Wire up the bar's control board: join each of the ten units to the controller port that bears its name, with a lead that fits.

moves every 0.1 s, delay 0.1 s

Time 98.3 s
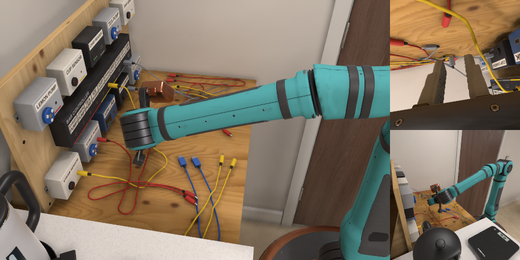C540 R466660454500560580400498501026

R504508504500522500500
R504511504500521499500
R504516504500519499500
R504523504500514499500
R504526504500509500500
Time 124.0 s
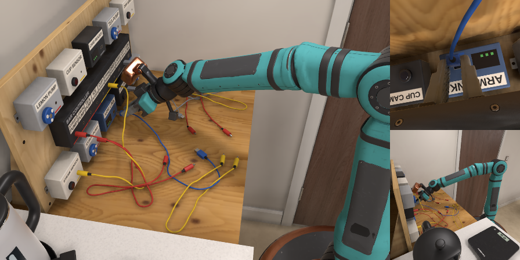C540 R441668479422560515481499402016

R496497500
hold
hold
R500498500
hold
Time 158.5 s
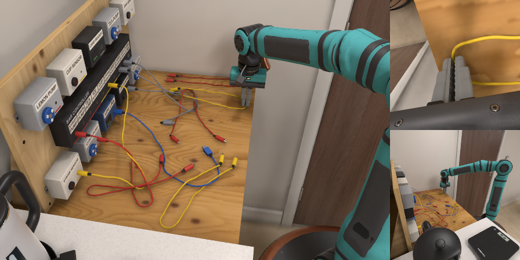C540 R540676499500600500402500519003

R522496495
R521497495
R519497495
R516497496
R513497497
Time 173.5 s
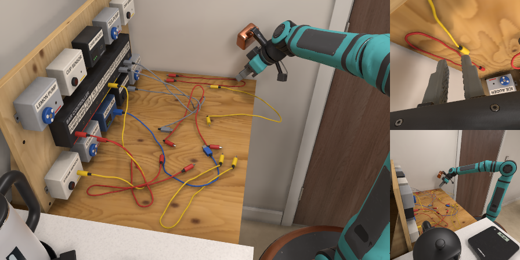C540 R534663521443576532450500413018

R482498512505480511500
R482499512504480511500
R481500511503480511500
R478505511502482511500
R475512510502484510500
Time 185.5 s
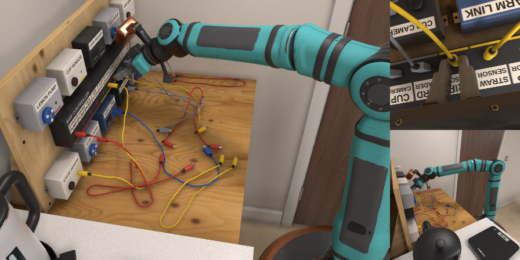C540 R437642491421559515481500402012

hold
R502498500
R502497500
R503496499
R505494499
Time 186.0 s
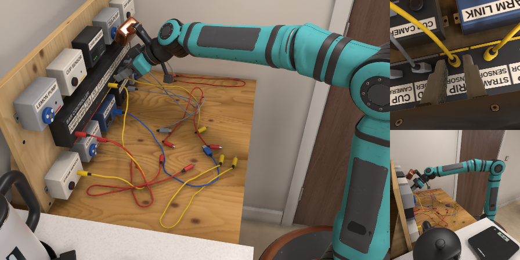C540 R438642491421559515481500402022

R507491498
R510488498
R511487497
R511486497
R509488497
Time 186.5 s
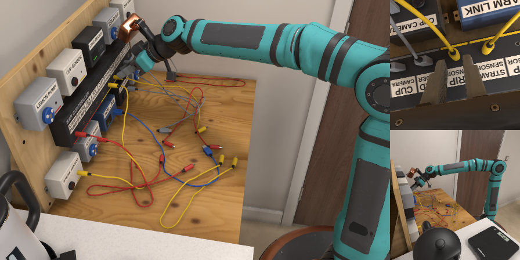C540 R441639491421559515481500402022

R506491498
R504494499
hold
hold
hold
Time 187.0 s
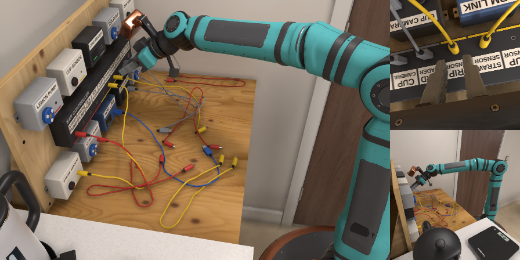C540 R442637490421559515481500402022

hold
R506498503
R512498508
R521498516
R529497522
R537496530
R544496536500500499500
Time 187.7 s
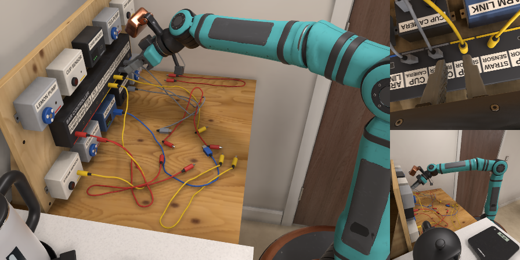C540 R447637494421559515481499402022

R547499541
R547502543
R544508545
R540513547
R536518550
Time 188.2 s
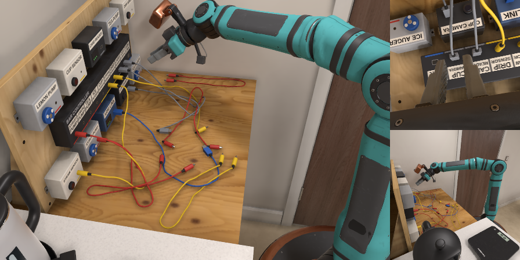C540 R463637509421560514482499402022

R533522551
R531525551
R529529549
R522536544
R514543537
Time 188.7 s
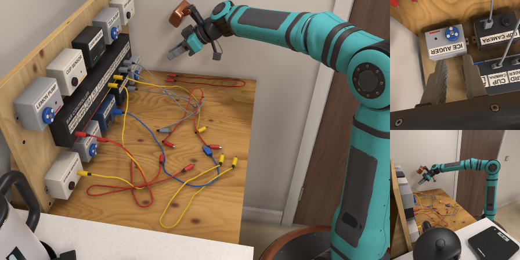C540 R476646529421560514482499402022

R503548526501499501500
R496549517
R491544510
R490539505500500500500
R491529503
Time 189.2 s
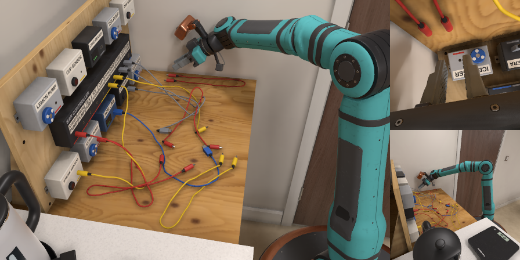C540 R478664539421559514482500402022

R493523501
R496513501
hold
hold
hold
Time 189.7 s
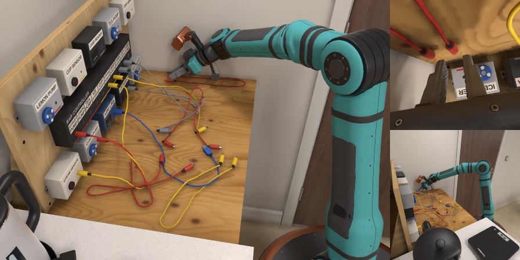C540 R475673540421559514482500402022

hold
R499500499
R498502500
R496505500
R496507501
R497508500
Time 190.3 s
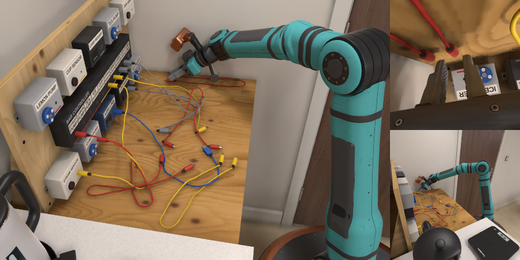C540 R474674541421559514482500402022

R498508500
R499507499
R500505499
hold
hold
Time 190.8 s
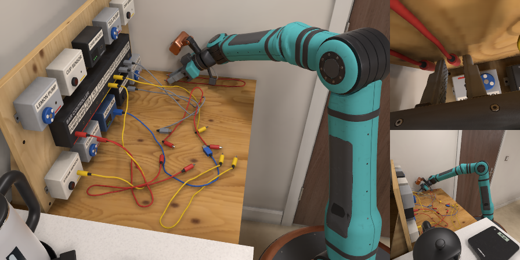C540 R473677541421559514482500402022

hold
R501499500500500500478
hold
hold
hold
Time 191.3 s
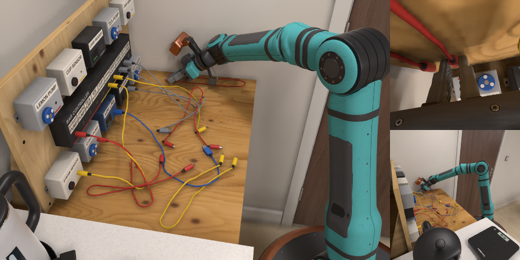C540 R473677541421559514482499402012

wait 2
R501494499
R500489499
R497482500
R492477500
R482477502500501500500
R472479502
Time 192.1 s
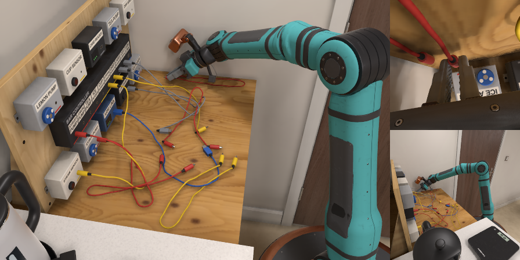C540 R472674541421560514482500402011

R466484504
R464488504500501500500
R467492504
R472495504
R478496503
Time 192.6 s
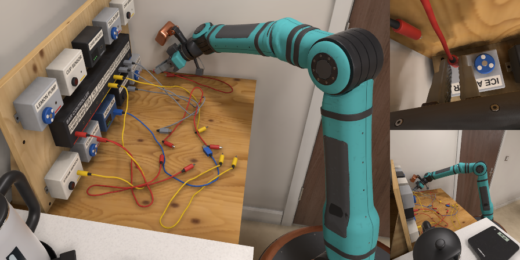C540 R460668543421560515481499402011

R484497502
hold
hold
R499498500
hold
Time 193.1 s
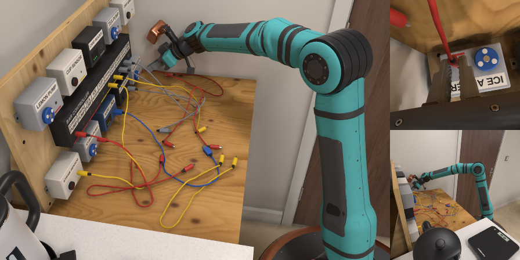C540 R453668544421560515481499402011

hold
hold
R500498499
R499498499
R498498500
R497498500
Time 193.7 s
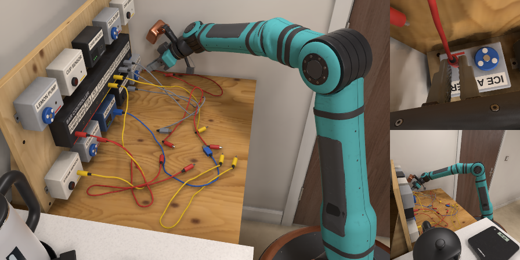C540 R453668544421560515481499402011

R496497500
R496497500
R496497500501500499500
hold
hold
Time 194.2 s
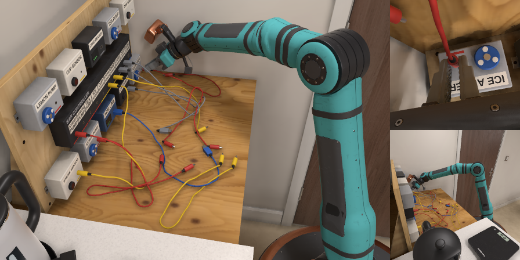C540 R451668544421560515481500402011

hold
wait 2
R500498499
R499498500
R498498500
R497499500
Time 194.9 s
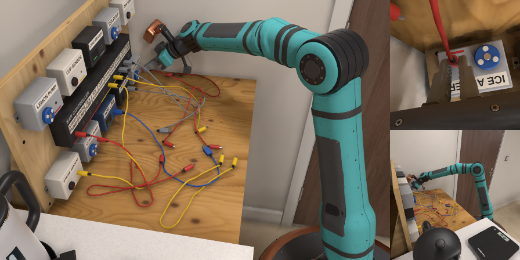C540 R450667544422561515481500402011

R497499500
R497498500
R497498500
hold
R498499500
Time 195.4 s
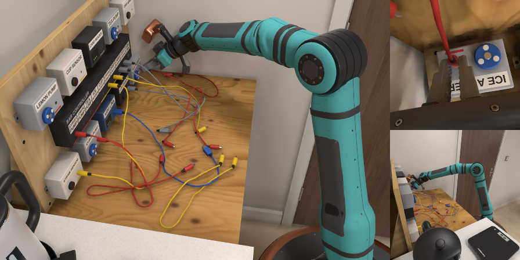C540 R449667544422561515481500402011

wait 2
R498499500
hold
R497498501
R496498501
R495498501
R494499501
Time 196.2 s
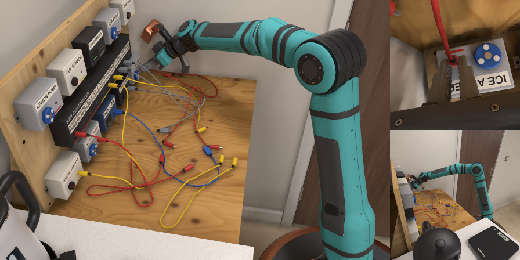C540 R449667545422561515481500402011

R494499501
R494499501
R495499501
hold
R495499501
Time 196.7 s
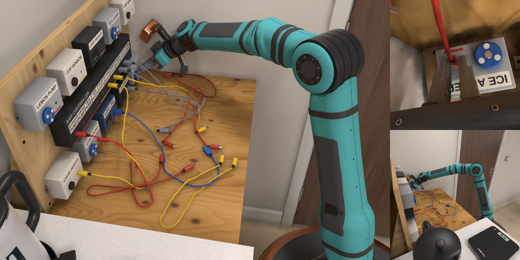C540 R448667545422561515481500402011

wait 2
R496499501
R497499501
R498499500
R499499500
R500499500
R501499500
R502499499
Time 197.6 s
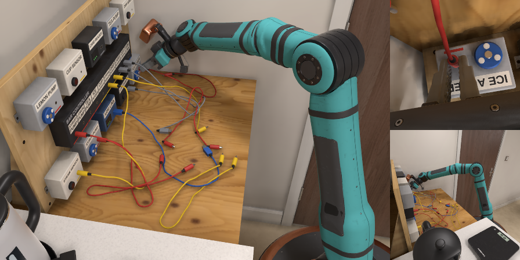C540 R448667545422561515481500402011

hold
R502499499
hold
hold
R502499499500500500514
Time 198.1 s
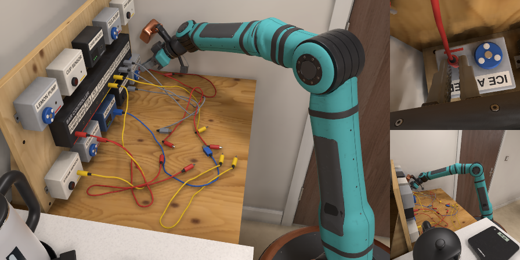C540 R448667545422560516481501402011

R502499499500500500509
hold
hold
R502497499
R504495499
R507491498
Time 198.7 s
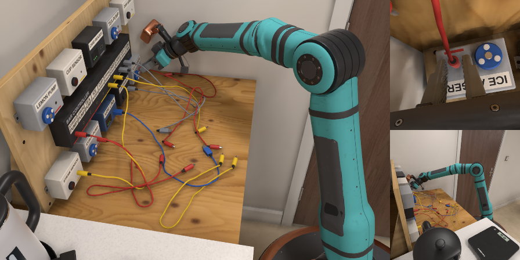C540 R448668545422560515481500402020

R510488498
R512486497
R512485497
R511486497
R509488498
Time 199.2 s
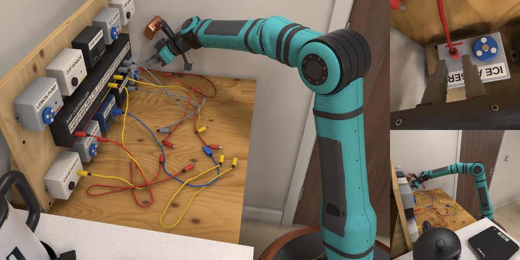C540 R452664544422560516481501402020

R507492498
hold
hold
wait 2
R506496498499500499500
R513494496499500498500
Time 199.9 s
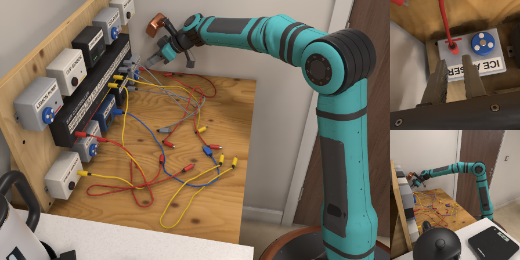C540 R453662544422560515481500402020

R522490492499500496500
R530487489499500494500
R539485486498500491500
R546485484498500488500
R549488483497500484500
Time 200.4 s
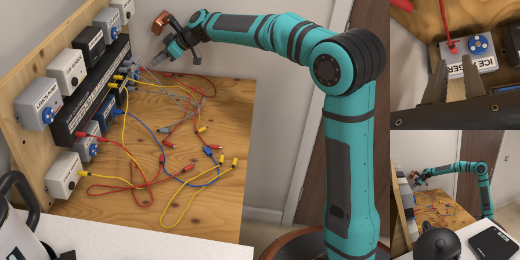C540 R461659541425565515481500402020

R549492483497500481500
R546497484496501478500
R544501486496501477500
R542502486496501477500
R541503486496500477500
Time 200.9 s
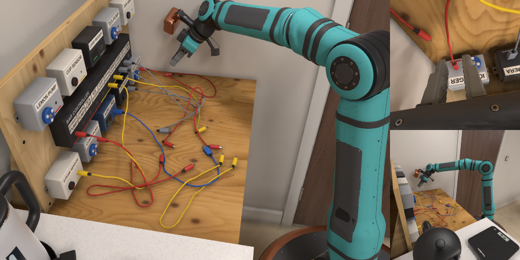C540 R479656535443581512481500402020

R540502485495500477500
R540502485495500476500
R540503486495500476500
R540506486496500476500
R538516487496500477500
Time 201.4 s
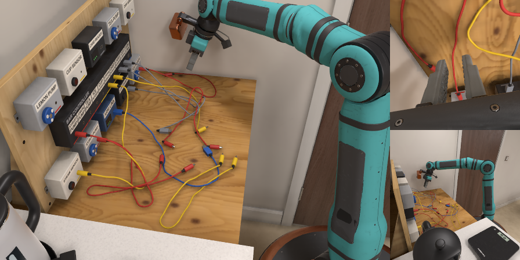C540 R494658530469595506481500402020

R534526488496500478500
R527536490496500482500
R520541493497500485500
R514540495
R508535497
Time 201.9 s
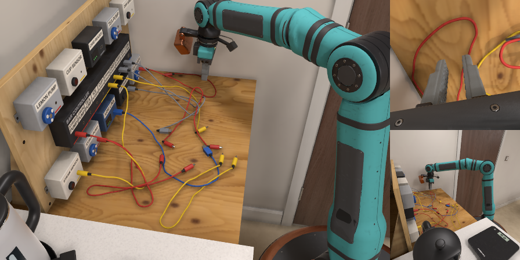C540 R506668525495600501480500402020

R505527498
R503520499500500499500
R502512499
R501506499
hold
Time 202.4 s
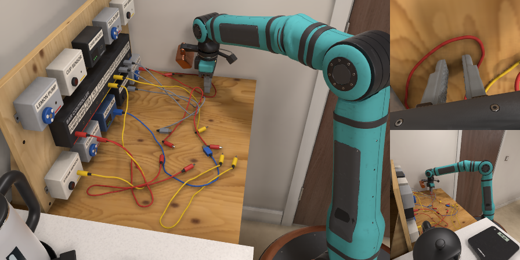C540 R508679525500600501480501402020

hold
hold
R503499498500501500500
R506499496500502500500
R510498493500504500500
R513498491500506500500
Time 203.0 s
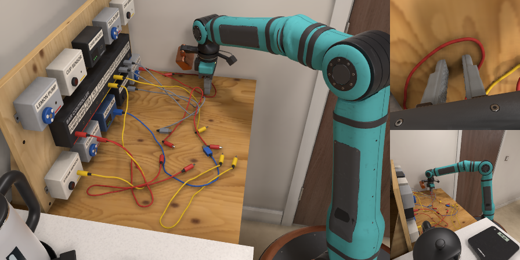C540 R508679525500600501480501402020

R517498488500508500500
R520499486500509500500
R522498485500510500500
R523499484500510500500
R522499485500510500500
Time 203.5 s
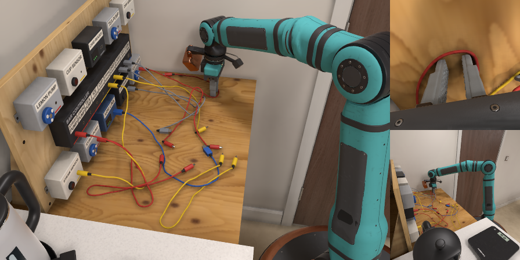C540 R514679520500600500470500405020

R522499485500509500500
R521500486500508500500
R519499488500506500500
R514499491500505500500
R509499494500504499500
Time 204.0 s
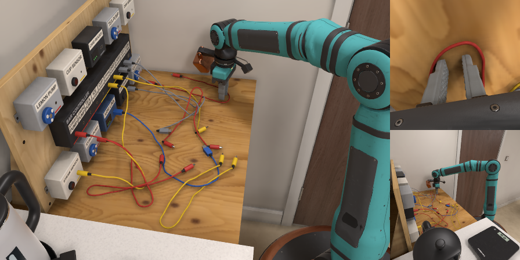C540 R522679515499600501459500409020

R506499495
R504499497
hold
hold
hold
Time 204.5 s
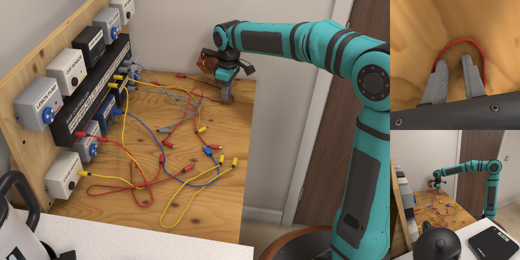C540 R524680514500600501456501410020

hold
R504499498
R507499496
R512499493500501501500
R516499491
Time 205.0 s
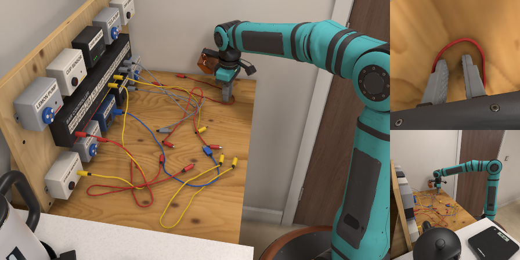C540 R525680513500600501456501410020

R521498488500502500500
R524498486500502500500
R527498484500503500500
R528498484
R528499484500503500500
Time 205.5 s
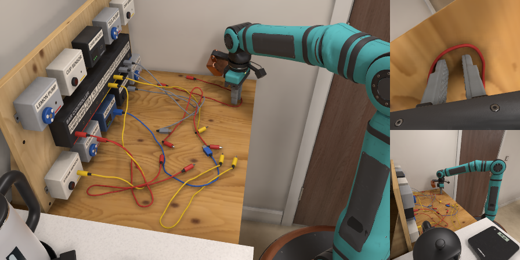C540 R533679509500600501453500412020

R528499484
R528499484500503500500
R528498484
R528498484500502500500
R528499484500502500500
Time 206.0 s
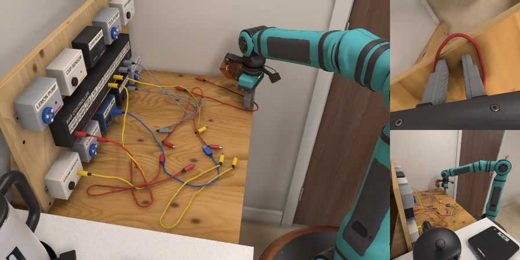C540 R543679503499600501450500413020

R528499484500502500500
R528501484500502500500
R527502485
R525504486
R522504488
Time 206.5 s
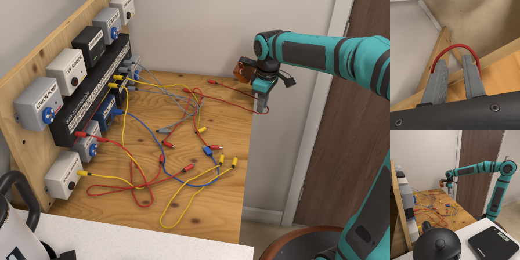C540 R553680497499600501448500414020

R519503490
R515503492
R512502493
hold
hold
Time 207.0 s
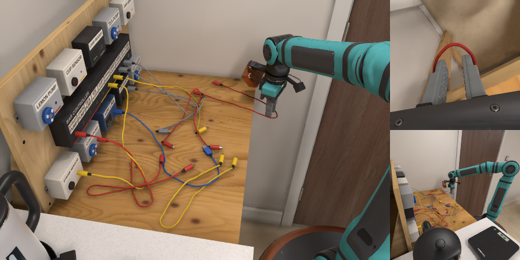C540 R559682494499600501448500414020

hold
hold
hold
hold
hold
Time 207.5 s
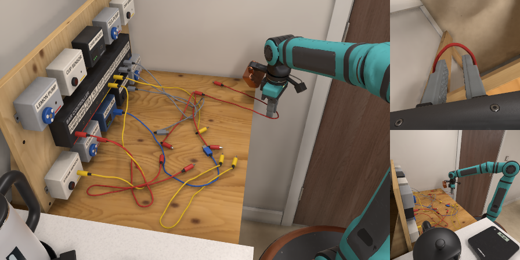C540 R560682493500600501448500414020

R500499496500501500500
R500499493500503500500
R499499488500505500500
R498499485500506500500
R497499480500508500500
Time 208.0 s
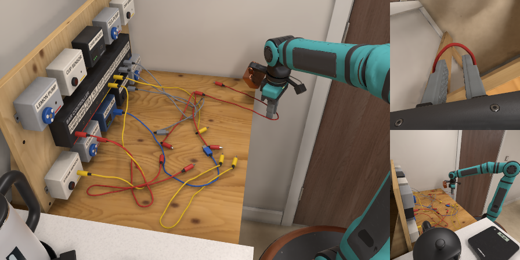C540 R560682491500600501446500416020

R496499476500509500500
R495499473500510500500
R495499472500511500500
R495499474500511500500
R495498475500510500500
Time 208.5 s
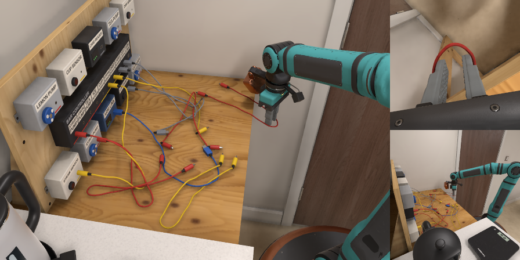C540 R558682482500600501436501423020

R496498478500509500500
R497499481500507500500
R498499485500506501500
R499499489500504501500
R500500493
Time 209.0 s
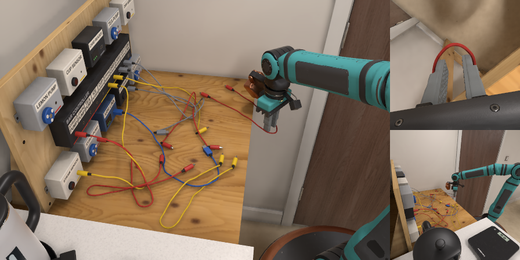C540 R556682475500600501428501431020

hold
hold
R501499499
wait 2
R498498503
R496495505
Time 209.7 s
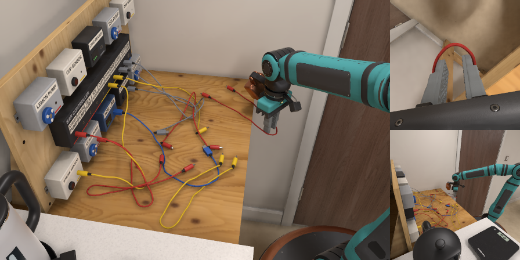C540 R556682473500600501427500432020

R495488506
R495481507
R495474511503501503500
R494470517506502506500
R492471524510503509500
